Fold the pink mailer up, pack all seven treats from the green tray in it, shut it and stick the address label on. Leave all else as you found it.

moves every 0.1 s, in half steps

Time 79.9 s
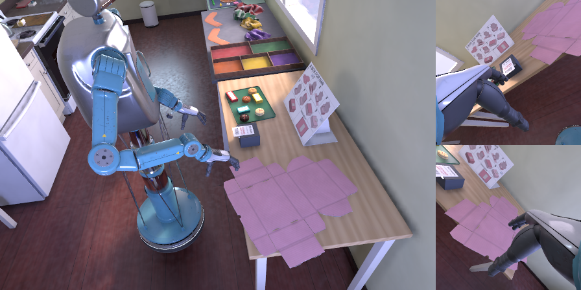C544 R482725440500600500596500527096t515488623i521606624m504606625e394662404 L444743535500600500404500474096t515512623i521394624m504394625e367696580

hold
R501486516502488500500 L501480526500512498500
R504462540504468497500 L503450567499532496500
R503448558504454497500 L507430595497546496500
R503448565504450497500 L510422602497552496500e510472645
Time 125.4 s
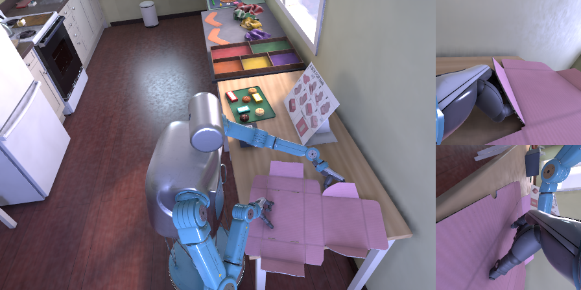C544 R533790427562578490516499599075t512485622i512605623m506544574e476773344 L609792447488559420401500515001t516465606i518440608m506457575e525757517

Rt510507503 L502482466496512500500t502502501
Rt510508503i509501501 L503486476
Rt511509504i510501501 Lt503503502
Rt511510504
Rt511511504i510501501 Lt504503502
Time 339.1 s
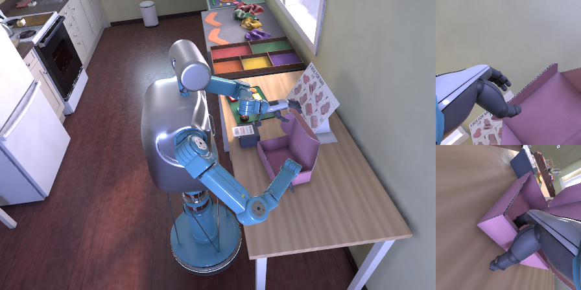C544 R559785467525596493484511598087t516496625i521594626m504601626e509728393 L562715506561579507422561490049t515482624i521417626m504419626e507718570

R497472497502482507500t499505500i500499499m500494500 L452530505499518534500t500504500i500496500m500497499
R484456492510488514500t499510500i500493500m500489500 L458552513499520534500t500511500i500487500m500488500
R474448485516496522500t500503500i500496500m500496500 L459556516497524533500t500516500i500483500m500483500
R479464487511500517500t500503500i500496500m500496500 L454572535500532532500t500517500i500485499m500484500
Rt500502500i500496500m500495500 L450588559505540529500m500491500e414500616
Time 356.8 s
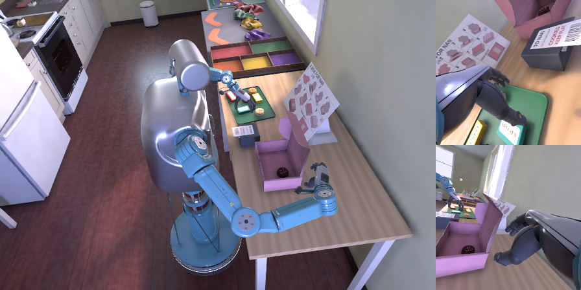C544 R571738437481579559553458574057t515511624i521582626m504583625e502714373 L513772598501600499408501540086t515504624i521403626m504403626e423703616

hold
L523500508500494500500
L545498517500488500500
L554498522499484502500
L551498524500484500500
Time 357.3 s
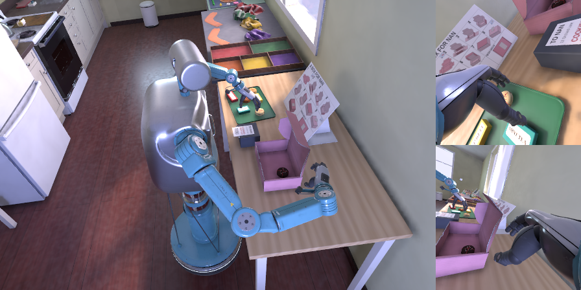C544 R571738437481579559553458574057t515511624i521582626m504583625e502714373 L522772602500600499405500532086t515504624i521403626m504403626e432699619

L552496526503482499500e539512503
L557498526503482499500e528564486
L564500524500482500500e532590475
L562500521500482500500e539578473
L542498512501488498500
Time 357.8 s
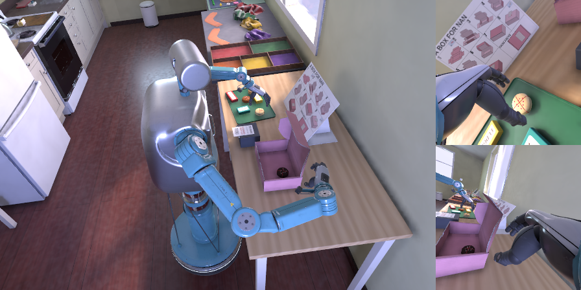C544 R571738437481579559553458574057t515511624i521582626m504583625e502714373 L537772608499600500401499516086t515504624i521403626m504403626e442712615

hold
hold
L500500500500500500500
R500500500
L500500500
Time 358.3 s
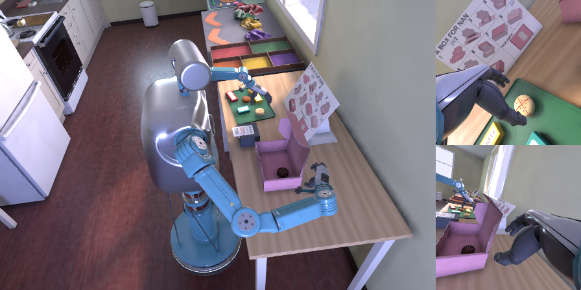C544 R571738437481579559553458574057t515511624i521582626m504583625e502714373 L538771608500600500401500515086t515504624i521403626m504403626e444714615

L500504500
L501526503
L504556506
L504572506
L501570503
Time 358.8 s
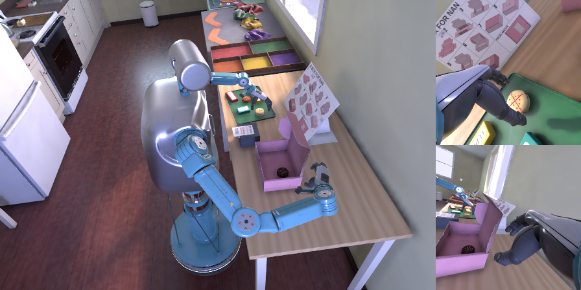C544 R571738437481579559553458574057t515511624i521582626m504583625e502714373 L539783609500600500401500515086t515504624i521403626m504403626e445720612

L500544500
L500516500
hold
Lt500498500i500501500m501502500
Lt500495500i500504500m501504500
hold
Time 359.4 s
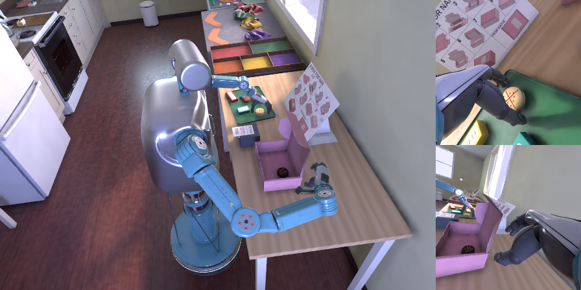C544 R571738437481579559553458574057t515511624i521582626m504583625e502713373 L539787609500600500401500515083t515502624i521404626m504404626e446723610

Lt500495500i500503500m500504500
Lt500495500i500503500m500504500
Lt500495500i500503500m500505500
Lt500495500i500503500m500505500
Lt500496500i500503500m500505500
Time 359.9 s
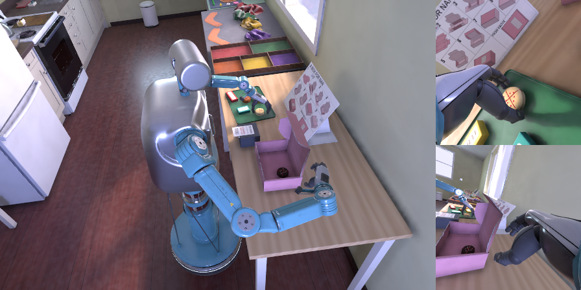C544 R571738437481579559553458574057t515511624i521582626m504583625e502714373 L539787609500600500401500515069t515495624i521409626m504411626e446723610

Lt500496500i500503500m500505500
Lt500496500i500503500m500505500
Lt500496500i500503500m500505500
Lt500496500i500504500m500505500
Lt500496500m500505500
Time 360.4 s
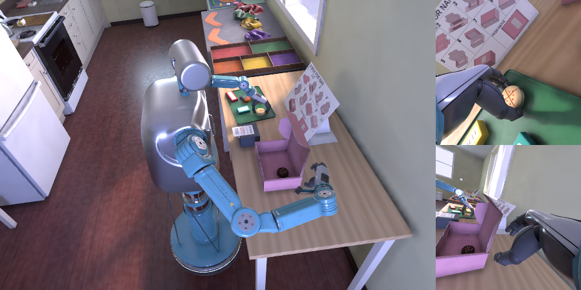C544 R571738437481579559553458574057t515511624i521582626m504583625e502714373 L539787609500600500401500515058t515489624i521414626m505418626e446723610

Lt500496500i500504500m500506500
Lt500501500i500504500m500501500
Li500504500
Li500504500
Li500505500
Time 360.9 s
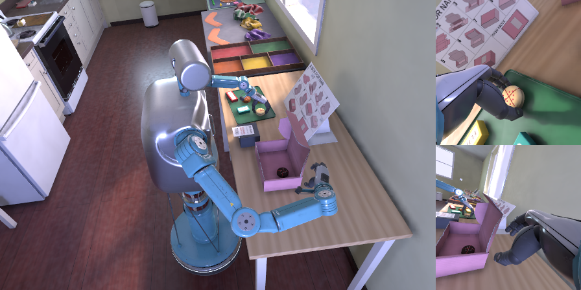C544 R571738437481579559553458574057t515511624i521582626m504583625e502714373 L539787609500600500401500515055t515490624i521419626m504420626e446723610

Li500505500
Li500502500
Lt500494500i500502499m500503499
L500498500t500487499i500505499m500504499
Lt501483499i500509499m500505499
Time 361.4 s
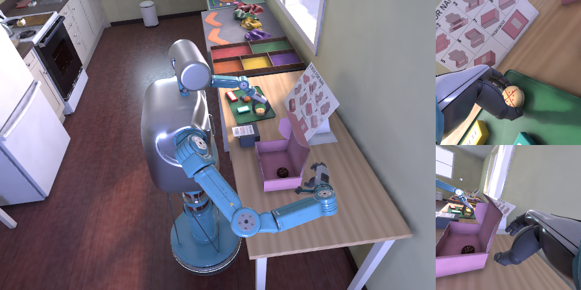C544 R571738437481579559553458574057t515511624i521582626m504583625e502714373 L539787609500600500401500515052t515488624i521422625m504421625e446723610

L500498500m500505499
Li499511499m500507499
Lt501485498
hold
hold
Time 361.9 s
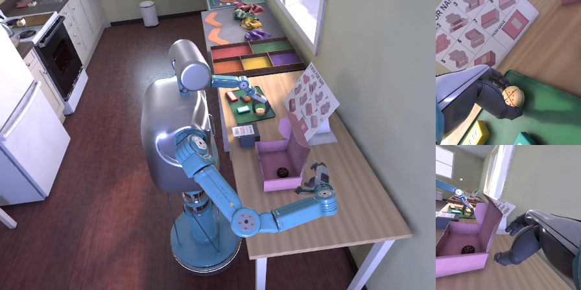C544 R571738437481579559553458574057t515511624i521582626m504583625e502714373 L539787609500600500401500515051t515488625i521423626m504422625e446722610

L497452503
L493410496
L491414453499508497500
L492442406498516495500
L490458387498518493500
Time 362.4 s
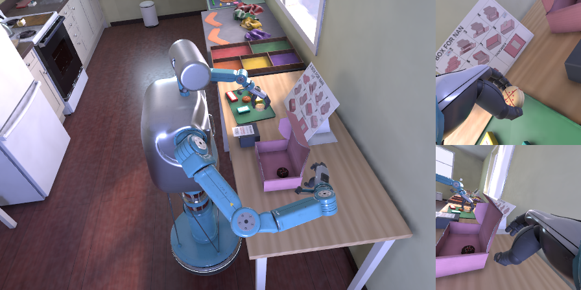C544 R571738437481579559553458574057t515511624i521582626m504583625e502714373 L537770596503600499403503522051t515488625i521423626m504422625e442714614

L485462383498520493500
L482460384496520492500
L486460385496522492500
L494474388494530492500
L497490391492540491500
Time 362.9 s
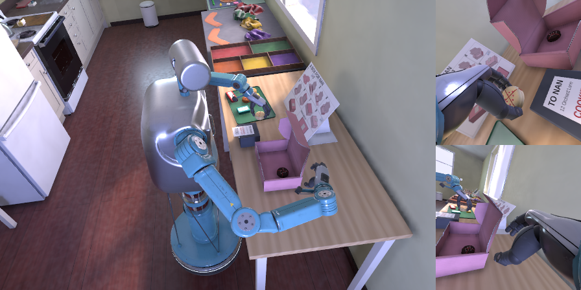C544 R571738437481579559553458574057t515511624i521582626m504583625e502714373 L534761566510599495411511544051t515488625i521423626m504422625e443718613

L497496391493546489500
L498496389495544490500
L503500385497528497500
L511506381501510504500
L515506382504502506500
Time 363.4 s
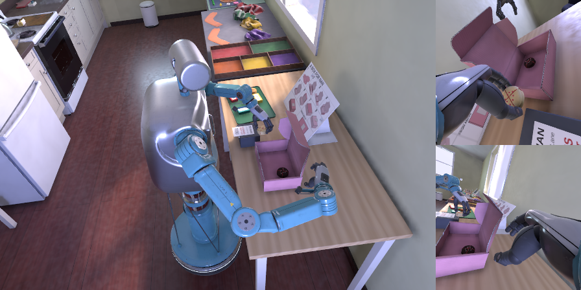C544 R571738437481579559553458574057t515511624i521582626m504583625e502713373 L534761535510599491425514565051t515488625i521423626m504422625e456731602

L514504384504500506500
L513500386504500506500
L515500387504500506500
L511504386504500506500
L508510384504500506500
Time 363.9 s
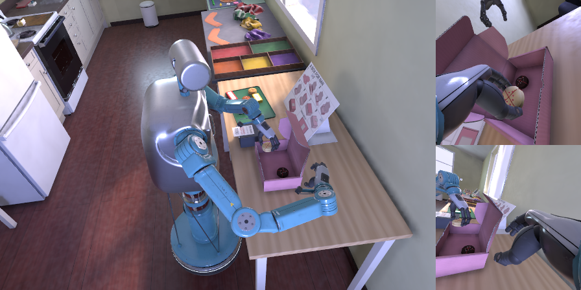C544 R571738437481579559553458574057t515511624i521582626m504583625e502713373 L537762507505600495425507565051t515488625i521423626m504422625e475743578

L510516389504500506500
L513518394505500504500
L514522397505500504500
L511532405503500503500
L507572443501500503500
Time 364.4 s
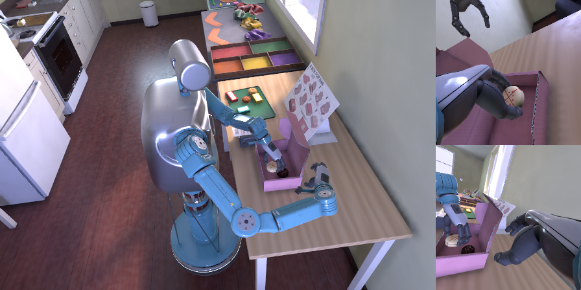C544 R571738437481579559553458574057t515511624i521582626m504583625e502713373 L540768479500600500425500566051t515488625i521423626m504422625e486745552

L504606482
L501596504
L498562506
L499530504
hold
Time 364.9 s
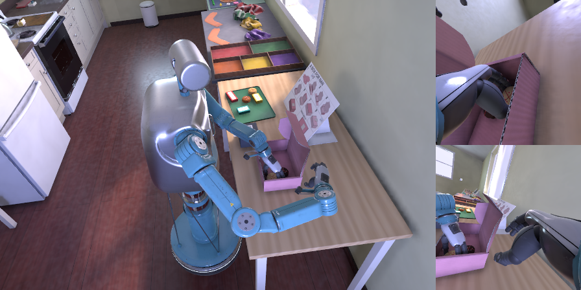C544 R571738437481579559553458574057t515511624i521582626m504583625e502714373 L540787476500600500425500566050t515488625i521423626m504422625e480748551

L501502504
Lt500484498i500509498
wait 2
Lt500492500i500505500m500503500
L500500500t501500500i500500501m500501500
Lt500501500i500499500m500499500
Lt500502500i500499500m500498500
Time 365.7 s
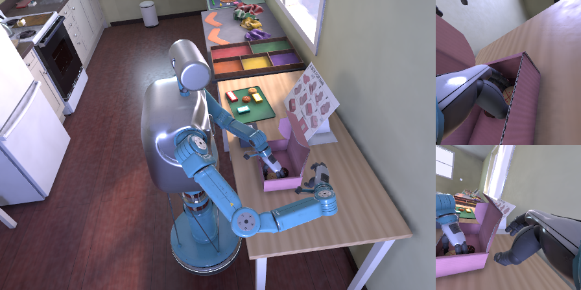C544 R571738437481579559553458574057t515511624i521582626m504583625e502714373 L540787477500600500425500566054t516490625i521421626m504421626e480748551

Lt500502500i500498500m500498500
Lt500502500i500497500m500497500
Lt500507500i500490500m500491500
Lt500508500i500489500m500489500
Lt500506500
hold
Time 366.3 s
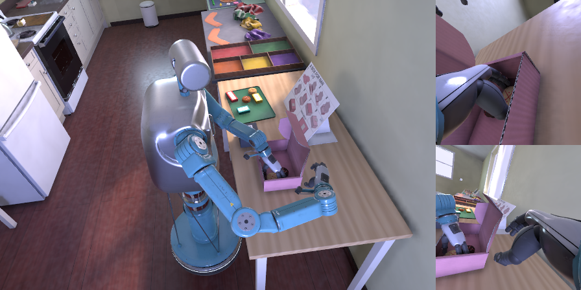C544 R571738437481579559553458574057t515511624i521582626m504583625e502714373 L540787477500600500425500566074t516498625i521409626m504409626e480748551

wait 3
L500498500t500499500
L500496500
L499492502
L497474501
L498446499
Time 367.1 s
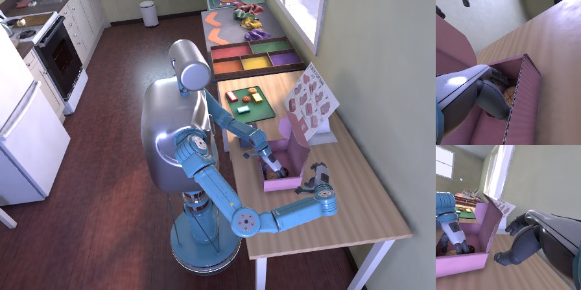C544 R571738437481579559553458574057t515511624i521582626m504583625e502714373 L540785477500600500424500566074t516498625i521409626m504409626e481748552

L496426499
L494420498
L494432523500500500500t500505500i500495500m500496500
L494456568497500497500
L494474597497500497500
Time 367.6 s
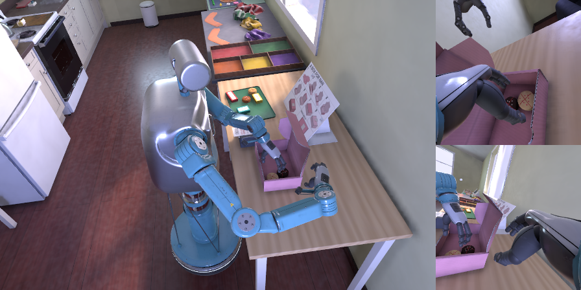C544 R571738437481579559553458574057t515511624i521582626m504583625e502714373 L539767483501600499424502566081t515501625i521405626m504406626e483746556

L494480604495500496500
L494484604496500494500
L489490608496500494500
L487494612496500494500
L487496614496500494500
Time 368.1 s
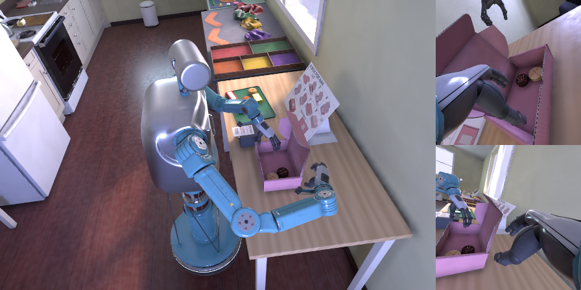C544 R571738437481579559553458574057t515511624i521582626m504583625e502714373 L537763512507600494425509565083t515503625i521404626m504405626e471743582

L487496612496500494500
L486496609496500494500
L483496611495500496500
L482498614495500496500
L488496616499488497500
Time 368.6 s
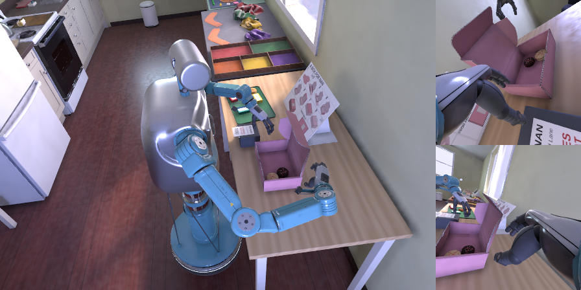C544 R571738437481579559553458574057t515511624i521582626m504583625e502714373 L533762542512599489426516565083t515503625i521404626m504405626e453728605

L499496614503470503500
L504498611505458510500
L504500611505454510500e468462521
L493506607506476508500e468448525
L475514599506514506500e476418534
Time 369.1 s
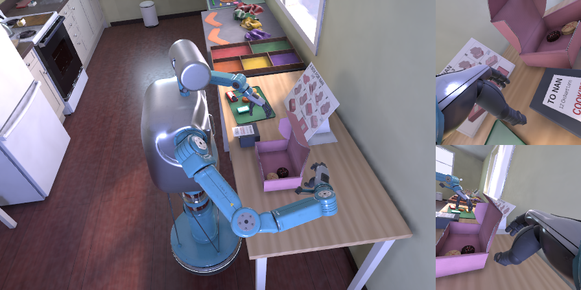C544 R571738437481579559553458574057t515511624i521582626m504583625e502714373 L533762572508600496409509541083t515503625i521404626m504405626e442713615

L464518593506542506500e485408533
L460516592505550504500e488442517
L458516593503552503500e483494501
L451522595503556503500e492524493
L448528598505560504500e511534491
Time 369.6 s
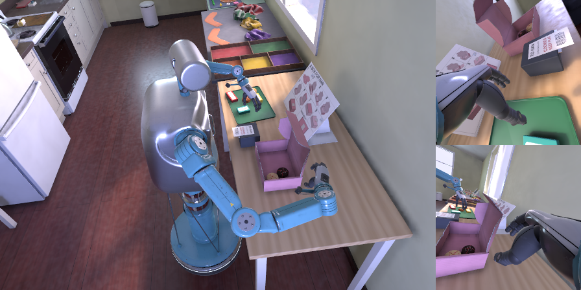C544 R571738437481579559553458574057t515511624i521582626m504583625e502714373 L522767598504600498435504576083t515503625i521404626m504405626e438703618

L450530603504562506500e532532492
L452530604504562506500
L468520569502544505500
L485508525
hold
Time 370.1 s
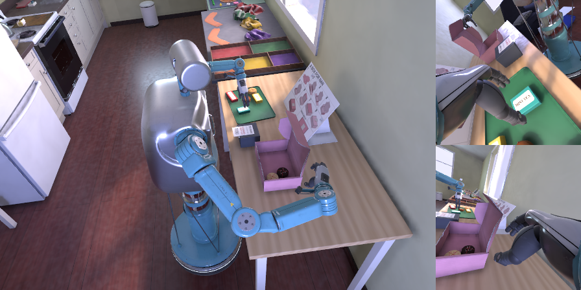C544 R571738437481579559553458574057t515511624i521582626m504583625e502714373 L512772619501600499471501596083t515503625i521404626m504405626e446710617

hold
hold
hold
L501528498
L501558498
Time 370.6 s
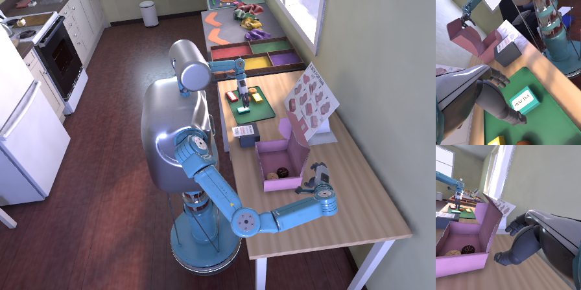C544 R571738437481579559553458574057t515511624i521582626m504583625e502714373 L512774619500600500471500596083t515503625i521404626m504405626e446711616

L499574497
L499570497
L499546497
hold
L497502501
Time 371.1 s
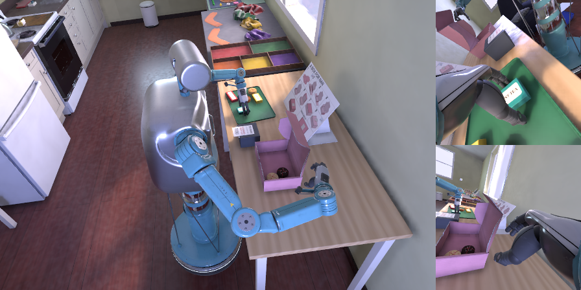C544 R571738437481579559553458574057t515511624i521582626m504583625e502714373 L512788618500600499471501596083t515503625i521404626m504405626e450718612

Lt500498500i500501500m500502500
Lt500496500i500503500m500505500
Lt500496500m500505500
Lt499496500i500503500m500505500
Lt499496500i500503500m500505500
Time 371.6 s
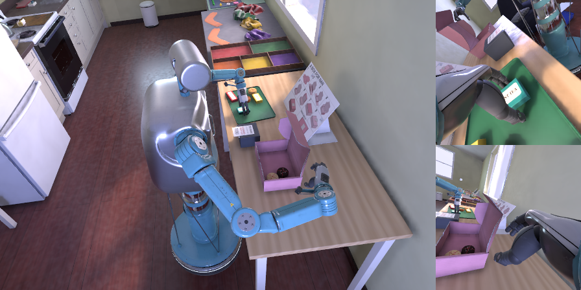C544 R571738437481579559553458574057t515511624i521582626m504583625e502714373 L512788618500600499471501596076t516499625i521407626m504408625e449718612

Lt500496500m500505500
Lt500496500i500503500m500505500
Lt500496500i500503500m500505500
Lt500496500m500505500
Lt500496500i500503500m500505500
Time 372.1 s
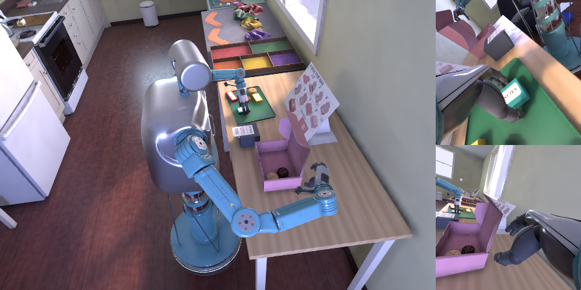C544 R571738437481579559553458574057t515511624i521582626m504583625e502714373 L512788618500600500471500596065t515493625i521412626m504413625e449718612

Lt500496500m500505501
Li500503500m500505501
Lt500496500i500503500m500505500
Lt500496500i500503500m500505500
Lt500496500i500503500m500506500
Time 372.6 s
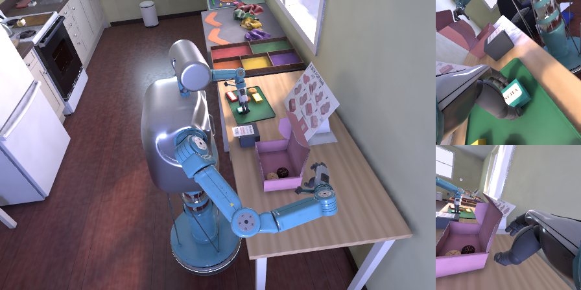C544 R571738437481579559553458574057t515511624i521582626m504583625e502714373 L512788619500600500471500596055t515488625i521416626m504419625e449718612

Lt500496500i500504500m500502500
L501500498t500501500m500500499
L501498498i500504500
Li500505500
hold
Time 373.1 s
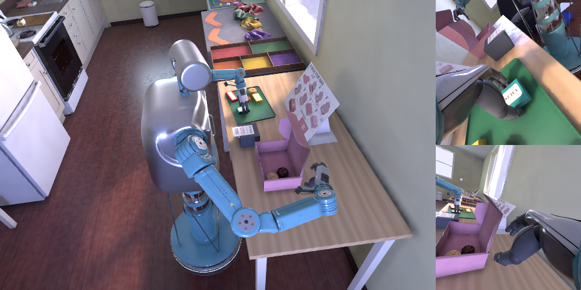C544 R571738437481579559553458574057t515511624i521582626m504583625e502714373 L512788618500600500471500596054t515489625i521421626m504420625e449718613

L502498501t500499500i500501500m500500501
Lt500493499i500503499m500501500
Lt501487499i500506499m500503500
Lt501484498i500509498m500505499
L498492499
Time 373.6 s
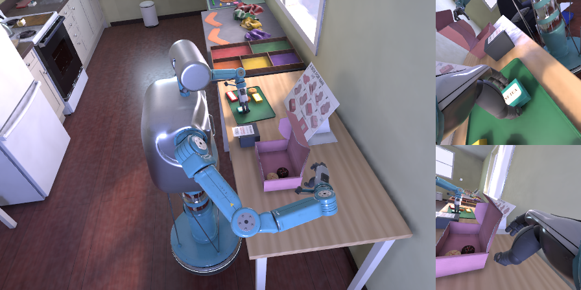C544 R571738437481579559553458574057t515511624i521582626m504583625e502714373 L512787618500600500471500596050t515486624i521422625m504421625e449718613

L499450497t501485498i499511498m500506499
L501410490501496498500i499511499
L517420457499476497500
L535452417497452497500e452454516
L546470395495440496500e460460512
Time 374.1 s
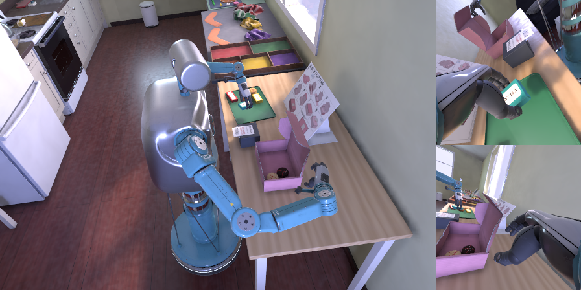C544 R571738437481579559553458574057t515511624i521582626m504583625e502714373 L516771606501600500450501586050t515486624i521422625m504421625e440708617

L549472392493438496500
L550472397493442496500
L550472403496448494500
L547472406496450494500e513528492
L545472405494448494500e515574475
